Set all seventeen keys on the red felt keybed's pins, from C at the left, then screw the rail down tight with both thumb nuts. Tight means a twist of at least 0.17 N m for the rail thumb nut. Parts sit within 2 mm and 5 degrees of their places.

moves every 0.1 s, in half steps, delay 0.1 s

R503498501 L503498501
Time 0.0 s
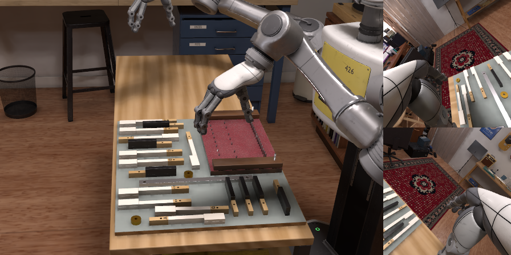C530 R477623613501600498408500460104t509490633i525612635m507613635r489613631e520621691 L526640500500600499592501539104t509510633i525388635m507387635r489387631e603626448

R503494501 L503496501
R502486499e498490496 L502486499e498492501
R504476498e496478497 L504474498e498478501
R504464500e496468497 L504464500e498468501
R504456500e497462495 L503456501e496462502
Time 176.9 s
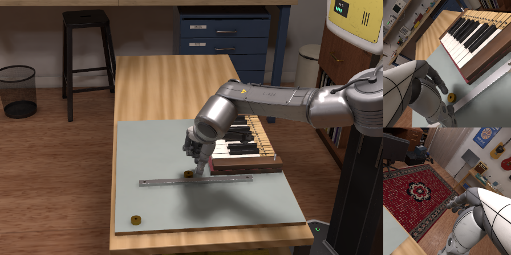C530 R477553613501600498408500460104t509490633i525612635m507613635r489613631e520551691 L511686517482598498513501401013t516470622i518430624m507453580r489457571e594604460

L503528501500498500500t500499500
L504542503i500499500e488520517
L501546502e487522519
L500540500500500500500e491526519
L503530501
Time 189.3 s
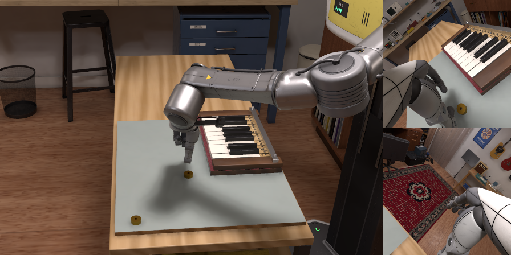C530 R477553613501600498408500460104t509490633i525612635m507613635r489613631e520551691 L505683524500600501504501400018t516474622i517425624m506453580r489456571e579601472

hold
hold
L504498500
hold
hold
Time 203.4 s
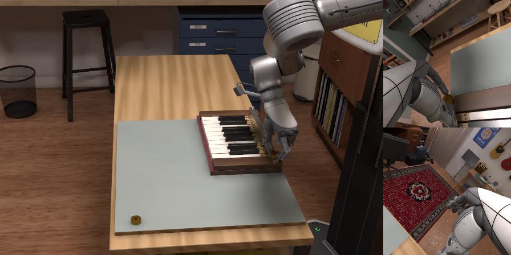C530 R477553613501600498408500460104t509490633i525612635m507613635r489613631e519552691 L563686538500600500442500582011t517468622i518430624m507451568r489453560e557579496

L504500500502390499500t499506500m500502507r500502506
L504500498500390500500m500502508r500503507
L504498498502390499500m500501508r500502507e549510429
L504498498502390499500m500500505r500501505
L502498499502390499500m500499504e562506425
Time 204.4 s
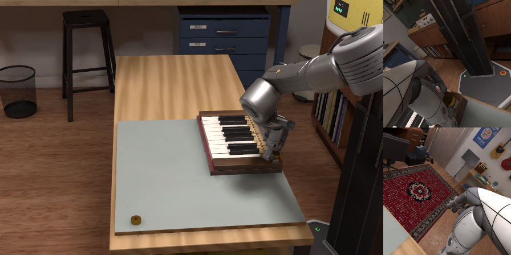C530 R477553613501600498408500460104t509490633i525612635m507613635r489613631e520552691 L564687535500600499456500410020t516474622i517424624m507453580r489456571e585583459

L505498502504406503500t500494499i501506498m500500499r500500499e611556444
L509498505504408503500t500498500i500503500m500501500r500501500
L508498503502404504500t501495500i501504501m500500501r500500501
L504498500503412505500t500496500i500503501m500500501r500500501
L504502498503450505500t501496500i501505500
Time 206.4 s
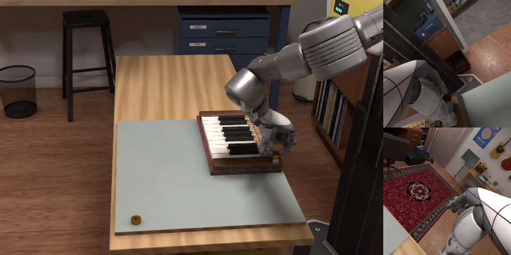C530 R477553613501600498408500460104t509490633i525612635m507613635r489613631e520552691 L562687536500600502402500482007t517466621i518432623m507453569r489455561e572583472

L503498501497610499500t501488497m500499499r500498499
L503500501497612499500t501488496
L504500500498612501500t501488496e460486571
L504500498498612501500t501488496
L504500498498612501500t501488496
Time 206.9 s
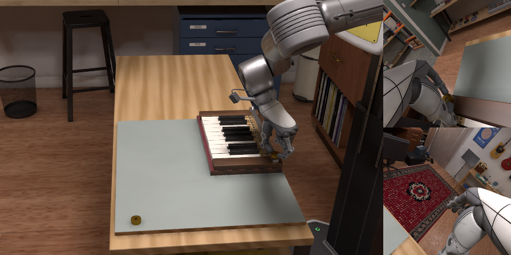C530 R477553613501600498408500460104t509490633i525612635m507613635r489613631e519552691 L563687538501600501434500575007t517466622i518432623m507452568r489453560e559580492

L504500498498612501500t501488496
L504500498498590501500t501488496
L504500498498546501500t501488496
L504500498500514500500t501488496
Lt501488496
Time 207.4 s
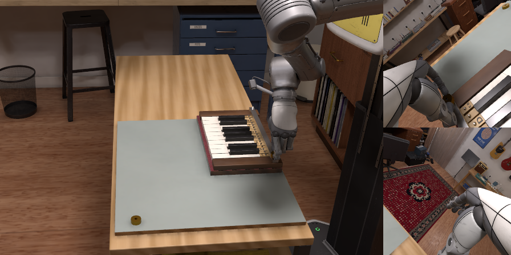C530 R477553613501600498408500460104t509490633i525612635m507613635r489613631e519552691 L564687539501600499501501600008t517466622i518432623m507452568r489453560e554576503

Lt501488496
L504498498t500493498i501507498
L504496498t500499500i500501500
L504496498500478500500t500501500i500499500
L504498498500436500500
L502498499500402500500t500501500i500499500
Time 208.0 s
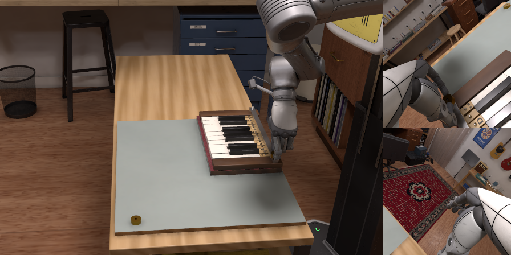C530 R477553613501600498408500460104t509490633i525612635m507613635r489613631e519552691 L564687538501600499495501600009t517467622i518432624m507452568r489453560e554576503

L502500499500392500500t500501500i500499500
L502500499500390500500t499504500i499495500
L502500499502390499500t499506500i499493500m500501505r500502505
L502498499502390499500m500502508r500503507e538516434
L504498498502390499500i500498500m500501509r500503507
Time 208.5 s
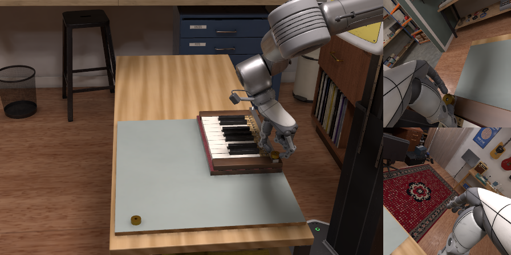C530 R477553613501600498408500460104t509490633i525612635m507613635r489613631e519552691 L562687537500600500414500552015t516471622i517427623m507452569r489454561e560581489

L504498498502390499500m500500507r500501506e554510422
L503500496502388499500
L501500497502388499500m500500503r500500503e566504423
L504498498503390501500
L504498498503390501500m500500501e575494428
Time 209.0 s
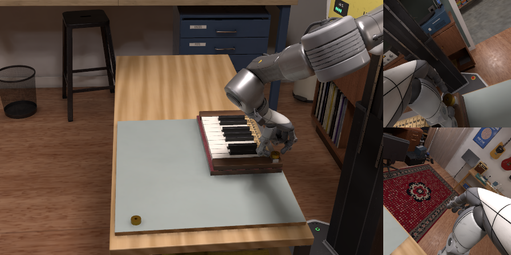C530 R477553613501600498408500460104t509490633i525612635m507613635r489613631e520552691 L563687536501600500412501452019t516474622i517424623m507453579r489456570e575583469

L503500496501390502500
L502500495501396502500t500497500i500503500
L504498498504408503500i500503499m500500499e574508450
L506498504504418503500t500499500i500501500m500499500e605562447
L509498505504418503500t500497500i500502500
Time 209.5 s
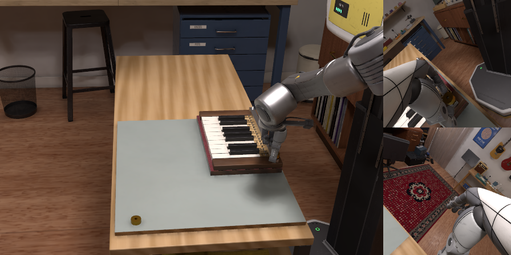C530 R477553613501600498408500460104t509490633i525612635m507613635r489613631e520552691 L564687534500600499490499400016t516472622i517427623m507453580r489456571e593581453

L507500501502410504500t501495500i501504501m500500501
L505500497502418504500
L503502496503454505500t501495500i501505500
L500504500500486504500t500499500i500501499
Lt500495498i500506497m500500498r500500499
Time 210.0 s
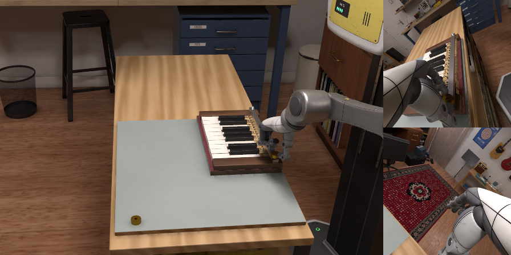C530 R478553613501600498408500460104t509490633i525612635m507613635r489613631e520552691 L566686535500600501554501416009t517467622i518430624m507453581r489456571e625608447

L500502500501514502500t500490497i501511496m500500496r500500497
L503500501501550502500t501487496i502513495
L504500503500580500500t501487496i502511496m500500496r500500497
L503500501500584500500t501486496i502511496m500500497r500500497e333354534
L501500497499578498500t501486496m500500497r500500497e353380553
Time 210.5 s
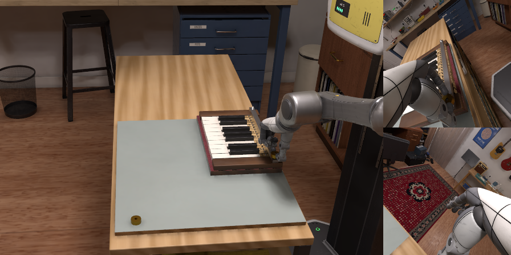C530 R477553613501600498408500460104t509490633i525612635m507613635r489613631e519552691 L565687535499600501525501403008t517467622i518433623m507453576r489456568e610595447

L501500497497576499500t501486496m500500497r500500497e402446550
L502500499497588499500t501488496i502513495m500500497r500499497e436502543
L504500500499602498500t501488496m500500497r500499497
L504500500501610497500t501488496m500500497r500499497e425520566
L503500501500612496500t501488496m500500497
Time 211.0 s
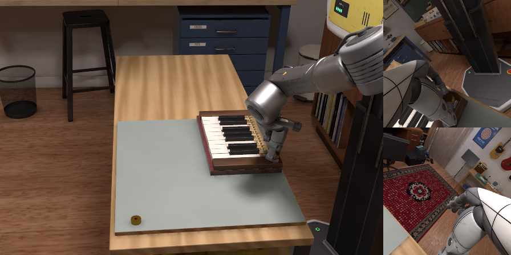C530 R477553614501600498408500460104t509490633i525612635m507613635r489613631e520552691 L563687535498600501447499415007t517466622i518432623m507453571r489455563e586583459

L503500501498612496500t501488496m500499498r500499498e423506580
L504500500497612499500t501488496m500499498
L504500498498610501500t501488496m500499499r500498499e433492584
L504500498498610501500t501487496
L504500498497612499500t501487495i502512495
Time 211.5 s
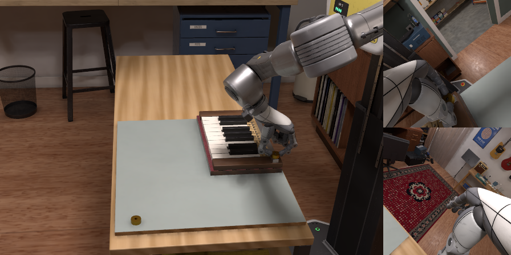C530 R477553614501600498408500460104t509490633i525612635m507613635r489613631e520552691 L562687537500600502400500502008t517466622i518432623m507452568r489454560e567583479

L501500497497612499500t501487495
L501500497498610501500t501487495e463484568
L501500497498610501500t501487495
L501500497498612501500t501487495
L501500497498604501500t501487496
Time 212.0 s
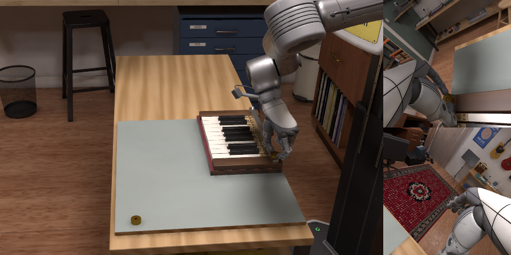C530 R477553614501600498408500460104t509490633i525612635m507613635r489613631e519552691 L563687538501600500452500588008t517466622i518432623m507452568r489453560e557579497

L502500499500568500500t501487496
Lt501487495i502511496
Lt501487495
Lt501486495
Lt500489496i501509497
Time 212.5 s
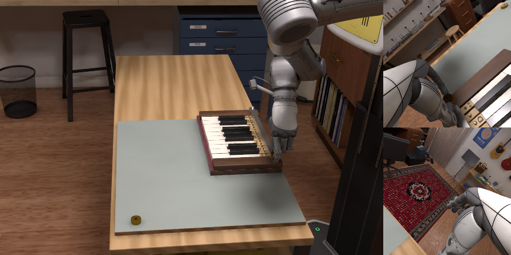C530 R477553613501600498408500460104t509490633i525612635m507613635r489613631e519552691 L564687539501600499501501600008t517466622i518433623m507452568r489453560e554577502

L501498497t500496499i500504499
L501498497500494500500t500501500i500500499
L501498497500458500500i500499500
L502498499500414500500t500501500
L502500499500392500500t500501500i500499500
L504500498500388500500t500503500i500497500
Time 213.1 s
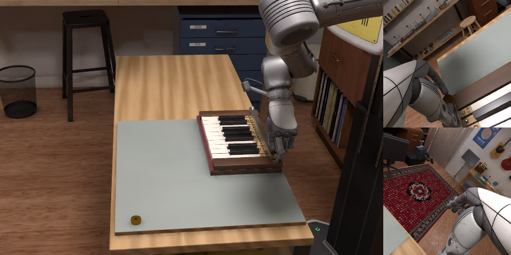C530 R477553614501600498408500460104t509490633i525612635m507613635r489613631e519552691 L563687538501600499471501596010t517468622i518432623m507452568r489453560e555578499

L506500499502388499500t499507500i499493500m500501503r500501503
L504498500502388499500t499506500i499492501m500501506r500501505
L504498500502388499500i499496501m500500507r500501506e540514435
L504498500502388499500m500500507r500501506
L504498500502388499500m500500506r500501505
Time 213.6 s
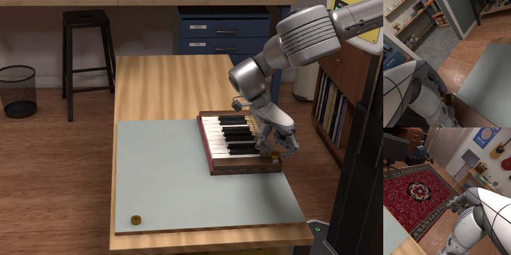C530 R477553613501600498408500460104t509490633i525612635m507613635r489613631e519552691 L562687537500600500403500523020t516474622i517423624m507453573r489454565e564582483

L502498499502388499500m500501505r500502504e565508421
L502498499502388499500m500500503r500502503
L504498498503388501500e575498425
L504498498503388501500
L502498499503388501500t500498500i500502500e573486439
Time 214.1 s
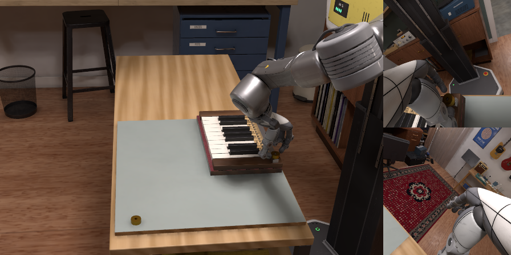C530 R477553613501600498408500460104t509490633i525612635m507613635r489613631e520552691 L563687535500600499431499428020t516475622i517424624m507453580r489457571e581583463

L504500498503396501500i500502499e577504447
L505498502505406502500t500494499i501506498m500500498r500499499e612556441
L507496506505408502500t500498500i500503500m499500500r500499500
L505496502504404503500t501495500i501504501
L505500497502410504500t500496500i500503501m500500501r500500501
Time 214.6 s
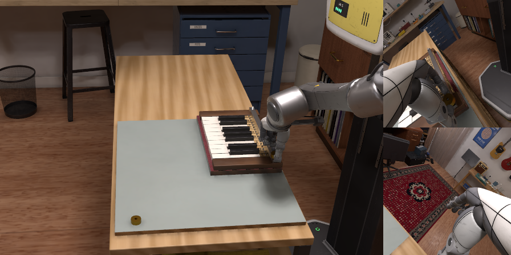C530 R477553613501600498408500460104t509490633i525612635m507613635r489613631e520552691 L565687535501600499516499401013t516470622i518429623m507453579r489456571e607593448

L503502496502446504500t501495500i501505500
L502502499502482504500t500499500i500501500
L500504500t500496498i501506497m500500499r500500498
L500504500501510502500t501490497i502511495m500500496r500500497
L503502501500548500500t501487496i502513494r500500497
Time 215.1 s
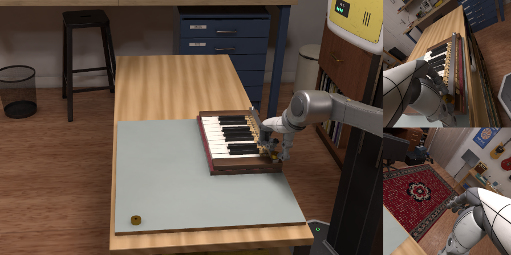C530 R477553613501600498408500460104t509490633i525612635m507613635r489613631e519552691 L566687536499600500555501416009t517467622i518431624m507453580r489456571e627610448

L503500501500580500500t501487497i502511496m500500497r500500497
L500500500500588500500t501487496m500500497r500500497e336358528
L499500498499584498500t501487496m500500497r500500497e347378551
L498500496497584499500t501487496i501511496m500500497r500500497e390438553
L499498498499594498500t501488497m500500497r500499497e424496551
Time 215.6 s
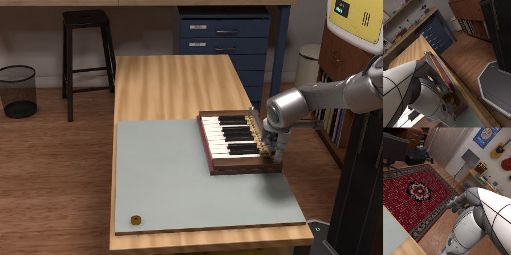C530 R477553613501600498408500460104t509490633i525612635m507613635r489613631e519552691 L565687535498600501493501400008t517466621i519432623m507453574r489456566e596584452

L501498502501606497500
L501498502501610497500t501489497i502512495m500500497r500499497
L501498502499610498500t501488496m500500497e419508577
L502500504497610499500t501489496m500499497r500499498
L504500503497610499500e427498585
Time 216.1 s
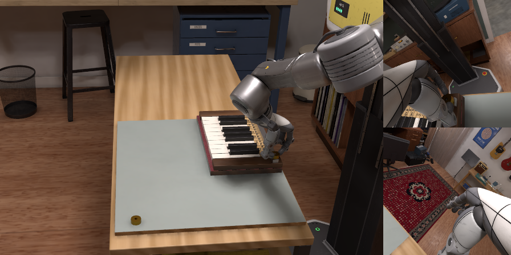C530 R477553613501600498408500460104t509490633i525612635m507613635r489613631e519552691 L563687535499600502414500449007t517466622i519431623m507453570r489455562e577584467

L503498501497610499500
L503500501497612499500e443494582
L503500501497610499500
L504500500497610499500e459488572
L504500500500610500500
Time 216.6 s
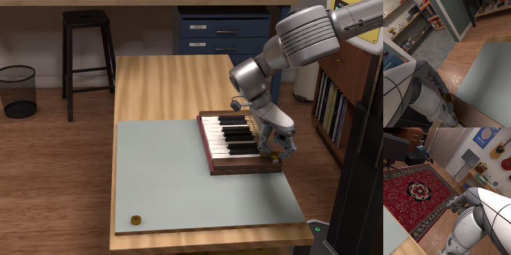C530 R477553614501600498408500460104t509490633i525612635m507613635r489613631e519552691 L562687537501600501412500548008t517466621i519432623m507452568r489454561e562583487

L504500500500610500500
L504500500498610501500
L504500500498598501500
L505498497499556498500
L505498497499518498500
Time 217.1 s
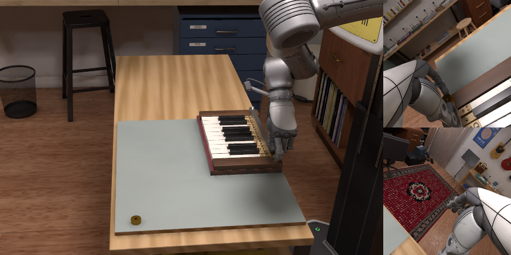C530 R477553613501600498408500460104t509490633i525612635m507613635r489613631e519551691 L563687539500600499493501600008t517466621i519432623m507452568r489454561e555578501

hold
hold
Lt501492498i501507497
L505496497500492500500t500498499i500502499
L504496498500454500500t500501500i500499500
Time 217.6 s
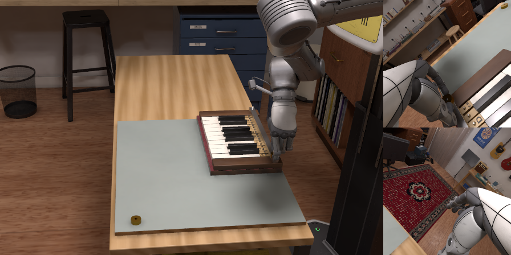C530 R477553613501600498408500460104t509490633i525612635m507613635r489613631e519551691 L564687539501600499501501600008t517466622i519432623m507452568r489454561e554578502

L504498498500412500500
L504498498500394500500t500501500i500499500
L504500498500390500500t500502500i500499500
L502500499500390500500t499504500i499496500
L502498499500392500500t499506500i499494500m500501505r500501504e534514440
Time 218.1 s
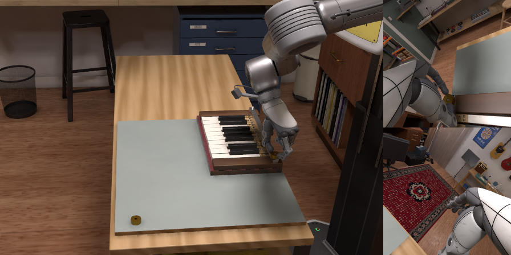C530 R477553613501600498408500460104t509490633i525612635m507613635r489613631e519551691 L563687538501600500432501573011t517468622i519431623m507452568r489454561e559581493

L502498499502390499500m500502507r500502506
L502500499502390499500i499497500m500501509r500502507e551514425
L503500496502390499500m500500507r500501506e556506426
L503498496503390501500m500499505
L504498498501390502500r500500503
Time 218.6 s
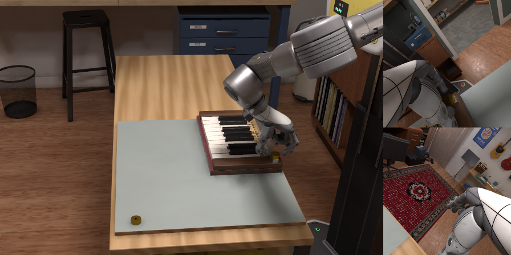C530 R477553613501600498408500460104t509490633i525612635m507613635r489613631e520552691 L563687536501600500402501479019t516474622i517424623m507454577r489456568e570584475

L502500499501390502500e575500428
L504500498503390501500
L503500496503392501500t500499501i500501501m500500501e572490442
L504498498502400504500t500500501i500500501e580504445
L505496502504408503500t500496500i500504499m500500499r500500499e615562444
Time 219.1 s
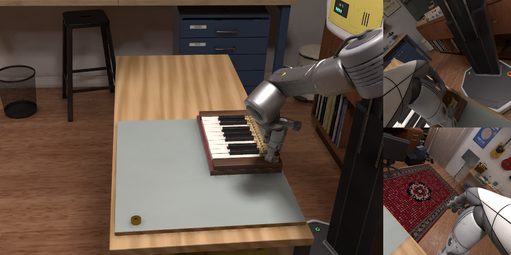C530 R477553613501600498408500460104t509490633i525612635m507613635r489613631e520552691 L564687535501600499468500405019t516474622i517424623m507453580r489456571e589582456

L507498506504408503500t500499500i500502500m499500500r499500500
L507500501502402504500t501496500i501505500m499500500r500500501
L505500497503416505500t501495500i501504501m500500501r500500501
L503502496501456506500i501505500
Lt501495500i500505500
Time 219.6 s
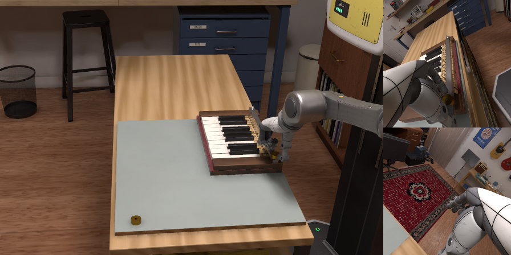C530 R477553613501600498408500460104t509490633i525612635m507613635r489613631e520552691 L566687535501600500550500414013t516470622i518429624m506453580r489456572e624608447

L499502503499498503500t500498499i500503498r500500499
L501502502501518502500t500494498i501507497m500500497r500500497
L503502501501558502500t501489496i502511495
L503500501500584500500t501487496i502512495m500500496r500500497
L500498500500588500500t501487496m500500497r500500497e335356530
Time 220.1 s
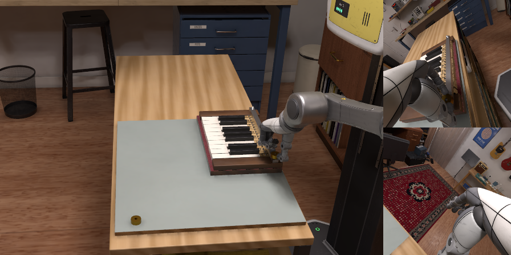C530 R477553613501600498408500460104t509490633i525612635m507613635r489613631e519552691 L566688535499600500538501407008t517467621i519432623m507453578r489456569e619604447

L499498498499586498500t501487497m500500497r500500497e351386554
L499498498497590499500t501488497m500500497r500500497
L500496500499602498500t501488497i502513495m500500497r500499497
L501498502501610497500t501489497m500500497r500499497
L501498502501612497500t501488496m500500497r500499497e421514572
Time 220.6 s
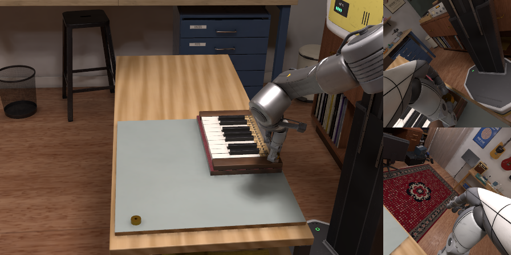C530 R477553614501600498408500460104t509490633i525612635m507613635r489613631e520552691 L564687535498600501454500411007t517465622i518432623m507453573r489456565e586581458

L501498502499610498500t501488496m500500497r500499497
L501500502497610499500t501488496m500500497e424500584
L503500501497612499500t501488496m500499498r500499498
L503498501497612499500t500488496m500499498r500499499
L503500501497612499500t501488496m500499499e446492583
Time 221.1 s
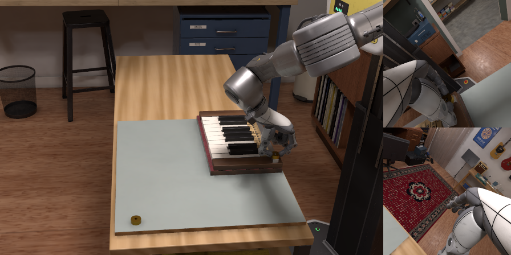C530 R477553613501600498408500460104t509490633i525612635m507613635r489613631e520552691 L562687536500600502400500494007t517465622i518432623m507453569r489454561e568582477

L503500501498612501500t501488496i502512495
L504500500498612501500t501488496
L504500500498612501500t501488496e466484569
L504500500498610501500t500488496
L504498498498612501500t500488496
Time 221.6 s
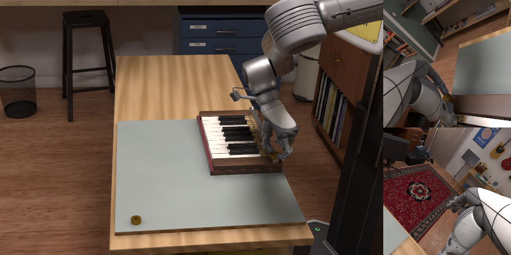C530 R477553614501600498408500460104t509490633i525612635m507613635r489613631e519551691 L563687538501600501444500583007t517466622i518432623m507452568r489454560e557579496

L504498500498586501500t500488496
L504500500498542501500t501487496
L504500498500512500500t501488495
Lt500487496
Lt501487496
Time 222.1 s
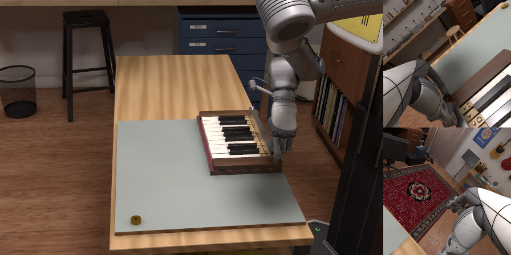C530 R477553613501600498408500460104t509490633i525612635m507613635r489613631e519551691 L564687539501600499501501600007t517466622i518433623m507452568r489454560e554576504

L504498498t500493498i501506498
L504496498t500500499i500501500
L504496498500476500500t500501500i500499500
L502496499501432502500t500501500
L502498499500400500500t500501500i500498500
L502500499500392500500t500501500
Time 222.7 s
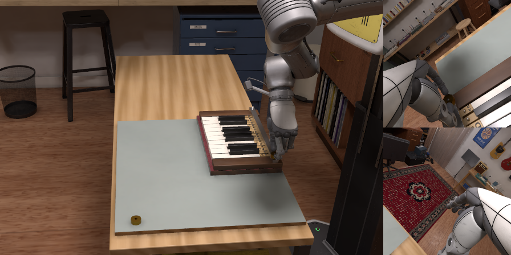C530 R477553613501600498408500460104t509490633i525612635m507613635r489613631e519552691 L563687538500600499477501597009t517467622i518432623m507452568r489454560e555577501

L502500499500390500500t499505500i499494500m500500501
L504500498502390499500t499506500i499493500m500501506r500502505
L504500498502390499500i499495500m500502508
L504498498502390499500m500502508r500501507e546514428
L502498499502390499500m500500506r500501506
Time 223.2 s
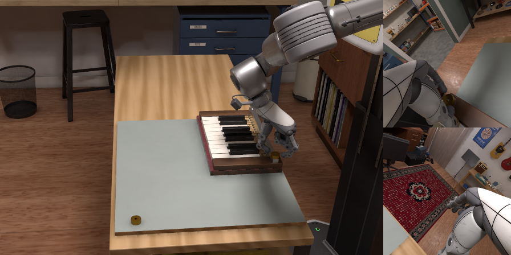C530 R477553613501600498408500460104t509490633i525612635m507613635r489613631e519552691 L563687537501600500405500530018t516473622i517425623m507453573r489455564e563582485

L502500499502390499500t500501500m500499504r500501505e559508424
L503500496502390499500m500499503r500501503
L501498497501390502500r500500502e573502424
L503500496501390502500e574496430
L503500496503390501500
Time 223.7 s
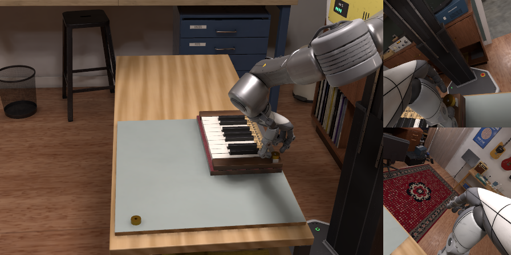C530 R477553613501600498408500460104t509490633i525612635m507613635r489613631e520552691 L563687535500600500425500434019t516474622i517424623m507453580r489457571e579583465

L503500496502396504500t500497500i500503500e566486447
L504500500502410504500t501494499i501505499m500500499r500500499e572508451
L507496506505420502500t500499500i500500501m500500501r500501500e608568448
L507498506505418502500t500498501i500502501m500500501r500500501e647622451
L506500499502410504500t500496501i500504501m500500501r500500501
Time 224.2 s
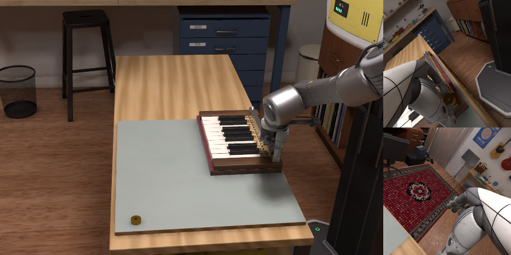C530 R477553614501600498408500460104t509490633i525612635m507613635r489613631e520552691 L564687535501600500506500400014t516470622i518428623m507453580r489457571e600586450

L505500496500422504500
L503502496500458504500t501494500i501506500
L500504500500486504500t500497499
Lt500495498i501506497m500500498r500500498
L502504499501518502500m500500497r500500497
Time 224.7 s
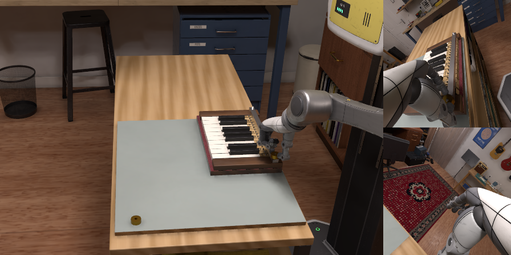C530 R477553613501600498408500460104t509490633i525612635m507613635r489613631e519552691 L566687536500600500555500417008t517467623i518431624m507453581r489457572e626610448

L503504501500556500500t501491498i501506498m500500497r500500497
L503502501500580500500t501491498m500500497r500499497
L502500499500584500500t501489498i501507499
L499502498497578499500t501489497i501508497m500500498e353380553
L498502496497574499500t501488497i501509497r500500499e407450547
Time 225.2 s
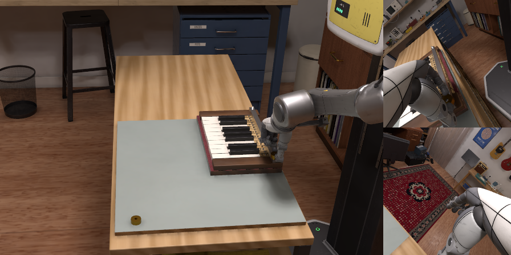C530 R477553613501600499408500460104t509490633i525612635m507613635r489613631e519552691 L565687535499600501508501400008t517467622i519432623m507453576r489456567e602587450

L502500499499588498500t501489497i501511496m500500499e433502546
L504500500499604498500
L503500501501612497500t501488496i502512495m500500499r500500499
L503502501498614496500t501487495i502513495m500500499e419514577
L503502501497612499500t501486495m500500498r500500499
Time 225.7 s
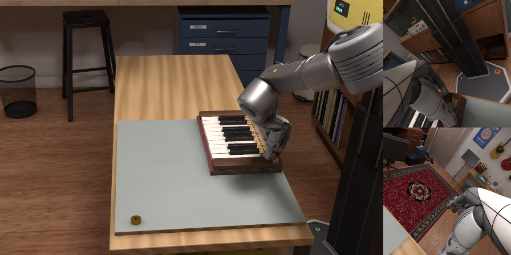C530 R477553613501600498408500460104t509490633i525612635m507613635r489613631e519552691 L563687535499600502430500429007t517466622i518432623m507453575r489456566e582584463

L504500500497612499500t501485495i502514495r500499499e427500585
L504500498497612499500t502484494i503514494r500499498
L504502498497612499500t502483494i503514494m500499499e443496582
L504502498498612501500t502482493i503515494m500499499
L502502499498612501500t502482493m500499498r500500499e457486573
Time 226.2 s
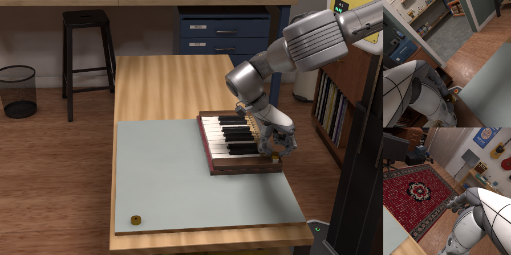C530 R477553614501600498408500460104t509490633i525612635m507613635r489613631e519551691 L562687537501600501403501525007t517466623i519433623m507453573r489455564e564583483

L502502499498612501500t502481492i502516493r500500499
L501502497498612501500t502480492i502517493m500500498r500500498
L501502497500612500500t502479491
L502502499500604500500t503479491i504518492r500499499
L504502498498564501500t503478490i504519491m500500499r500499499
